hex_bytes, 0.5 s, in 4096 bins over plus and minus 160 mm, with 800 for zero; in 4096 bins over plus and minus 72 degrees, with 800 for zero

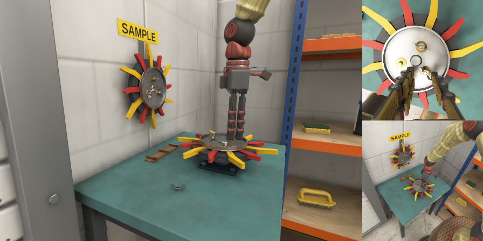R 158 153 568, 0 100 0, 9 0 100, 35. Base. Camera 260, 0 21 98, 100 0 0

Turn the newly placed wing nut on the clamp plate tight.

7F6685801800800800BCF800800800
